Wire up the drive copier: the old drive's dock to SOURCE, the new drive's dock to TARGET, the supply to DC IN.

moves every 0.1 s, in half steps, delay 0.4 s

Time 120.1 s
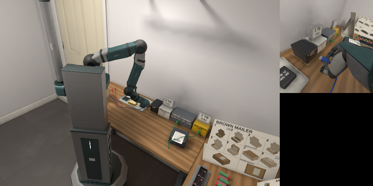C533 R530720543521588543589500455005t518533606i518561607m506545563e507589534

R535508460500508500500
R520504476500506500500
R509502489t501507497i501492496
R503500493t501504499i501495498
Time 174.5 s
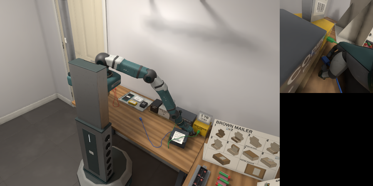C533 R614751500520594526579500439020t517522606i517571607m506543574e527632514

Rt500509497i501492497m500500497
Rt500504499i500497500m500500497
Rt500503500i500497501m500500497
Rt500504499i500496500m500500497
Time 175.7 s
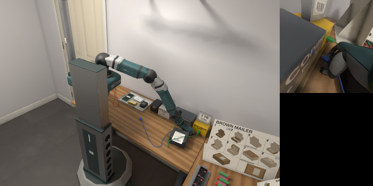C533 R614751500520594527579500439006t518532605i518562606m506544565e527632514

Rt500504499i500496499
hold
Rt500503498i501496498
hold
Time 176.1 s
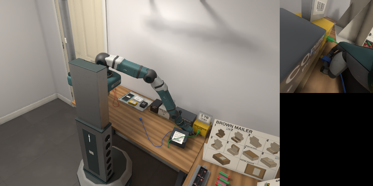C533 R614751500520594526579500439003t518534605i518560606m506545563e527632514

Rt500504498
Rt500503499
hold
hold
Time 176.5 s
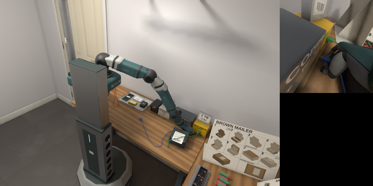C533 R614751500520594526579500439005t518533606i518561607m506545563e527632514

hold
hold
R500492500
R499482498
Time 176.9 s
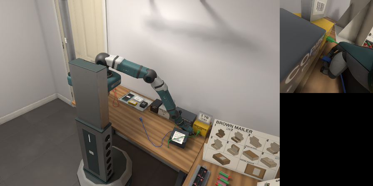C533 R614751500520594526579500439005t518533606i518561607m506545563e527632514

R498470497
R495464494500502500500
R493452490
R491446487500502500500
R488440484500504500500
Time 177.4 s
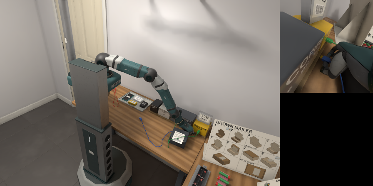C533 R614748500520594526579500439005t518533606i518561607m506545563e527630513

R488440484t501505498
R491452487t501506498i501494497
R494468492t501507497i501493496
R496484495501502502500t500503499i500496498
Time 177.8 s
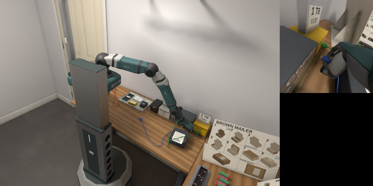C533 R612739498521594526578500438005t518533606i518561607m506545563e527620512

R499494498
hold
Rt501504498
B499500501
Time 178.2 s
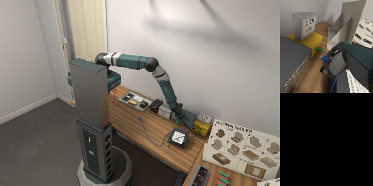C533 R610730495521594525577500437005t518533606i518560607m506545563e527609511

B492500508
B478500522
B463499538
R496498498 B450498550
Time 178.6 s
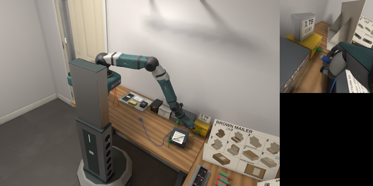C533 R610730495521594526577500436005t518533606i518561607m506545563e527609511

R497498500500498500500 B442497558
R500500503 B439497560
B441497558
B448497551
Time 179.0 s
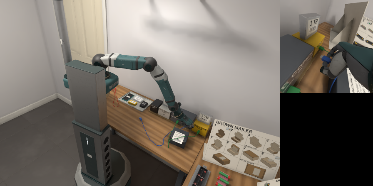C533 R607730499519594527581500442005t518533606i518561607m506545563e523609508

B460498540
B475499524
R503502500
hold
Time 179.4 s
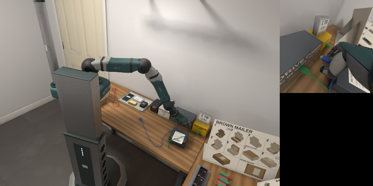C533 R598730505514594530590500457005t518533606i518561607m506545563e514609501

hold
hold
hold
R527508493508510494500
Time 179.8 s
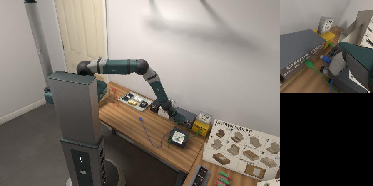C533 R594730507512594531593500462005t518533606i518561607m506545563e510609497

R552520487515518487500
R562530483517522486500i501495498
R559532482517520486500t500506498i501494497
R544536486512514489500t500507498i501493497
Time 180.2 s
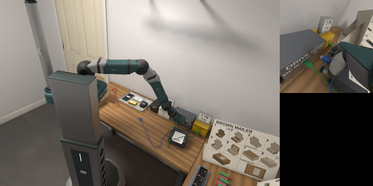C533 R595730507513594531592500462005t518533606i518561607m506545563e510609497

R529540492t500508497i501492496
R514534495t501509496i502492496
R508524497t501510495i502491495
R505512496t501506497i501494497
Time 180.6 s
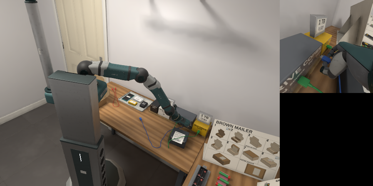C533 R607736504526588539586497449005t518533606i518560607m506545563e510622495

Rt500503499i500497498
hold
R500500500
hold
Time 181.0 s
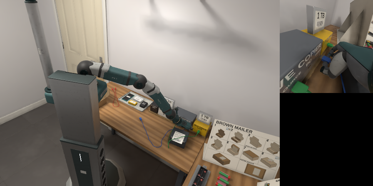C533 R610742504527588539585497448004t518533606i519560607m506545563e509634495

hold
hold
R502500506502502499500
R507500513503502498500
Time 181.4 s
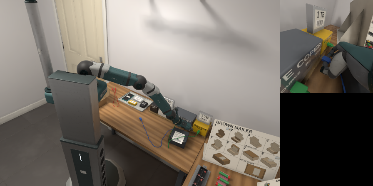C533 R611742503528588539585496448005t518533606i518561607m506545563e509635495

R507500513
R504502509
R504500505500500500500
R504500505
R504500505500500500500
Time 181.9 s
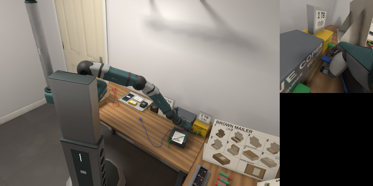C533 R612742505529587541585496447005t518533606i518561607m506545563e508636495

R504500505
hold
Rt501505498i501494498
Rt501506497i501493497
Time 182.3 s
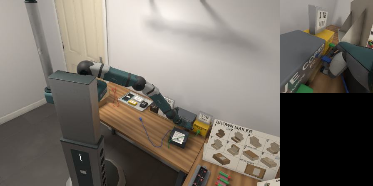C533 R612742506529587541585497448005t518533606i518561606m506545563e508638496

Rt501507497i501492497
Rt502509496i502492496
Rt502510496i502491496
R501500502t502512494i502489494
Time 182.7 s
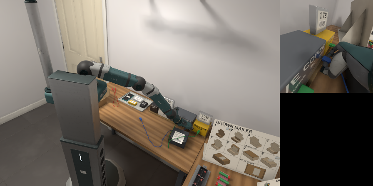C533 R612742506529587541585497448005t517533606i518561606m506545563e508638496

R503500500500500503500t502514493i502487493
R503500500499498506500
R505500504t502515493i503486493
R506498505
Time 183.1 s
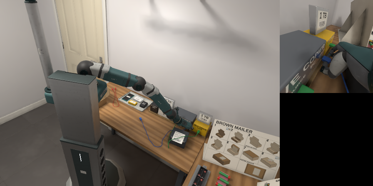C533 R612742506529587541585497447004t518534606i519560606m506545563e508638496

R509498509
R508498511
R508500511
R508500511
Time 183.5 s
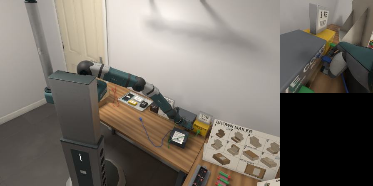C533 R613742507526587541585499448003t517534606i518560606m506545563e508639496

R508500511500498500500
R509498513
R509498509
R506498508
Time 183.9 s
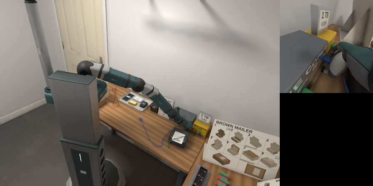C533 R614742508526587541585499448003t516534606i518560606m506546562e507641497

R505500506
hold
hold
R505500506t501508496i501493497
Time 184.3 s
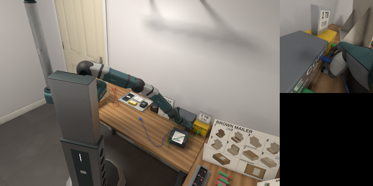C533 R614742508526587542585499448004t516534606i518559606m506546562e507642497

Rt499500500i500499500
R505500504t500498500i500502500
Rt500496500i500503500
Rt501496500i500503500
hold
Rt500499500
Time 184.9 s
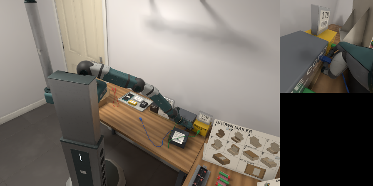C533 R614742508526587542585499448004t516534606i518560607m506546562e507641497

R499500498500500500500
hold
R499502496
R496494495m500500499
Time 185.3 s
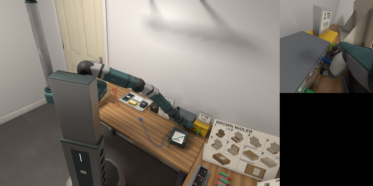C533 R615742509526587541586499449010t516529606i518563606m506546562e507642497

R495478496
R495464494500502500500m500500502
R489462488t501499500i499501500m500499506
R482460478500504500500
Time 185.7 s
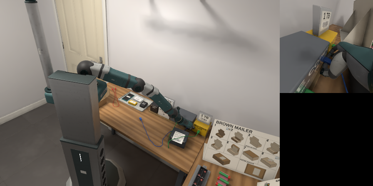C533 R614742509526587541586499449011t516529606i518564607m506546562e507642497

R475460469500506500500m500500506
R477464468i500501501m500500506
R481474477500504503500t501500501
R488484487m500499504
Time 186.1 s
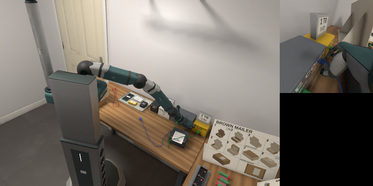C533 R614738507527587541585499448011t516529606i518564607m506545563e509632496

R494492492t501500500
R499496496500500500500
hold
hold
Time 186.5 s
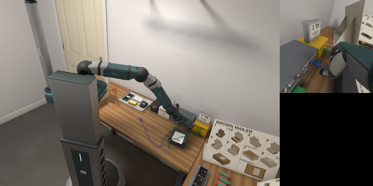C533 R609730501528587540584498445012t516528606i518565608m506544571e511619494

R461504514494492502500t500499500i500501500
R418506527491486504500
R397506535488482504500
R397506535486480505500t500499500i500501500
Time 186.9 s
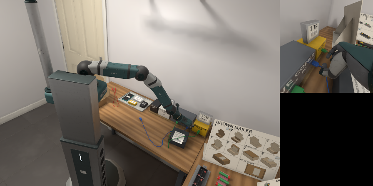C533 R608728499528587540583499444012t517528606i518566608m506544574e511617493

R398508537487480507500
R399508538487480507500
R398508539487478507500
R398508539487478507500t500499500i500501500
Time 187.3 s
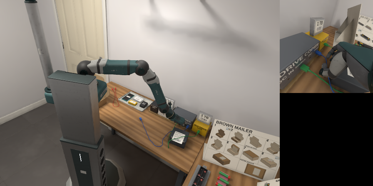C533 R595729503524590537587497451013t517527606i518567608m506544574e510609495

R396508538486478505500
R399508538486476505500
R398510539486476505500
R399510538489476505500
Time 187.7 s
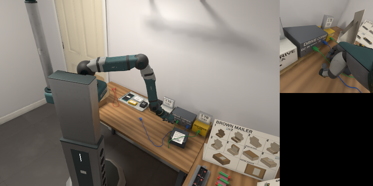C533 R571731511514594530594497466014t518526606i518567608m506544574e509601499

R399514538488474504500
R399520538488474504500t499499500i499501499
R401528537488472504500
R407530535489474505500i500501500
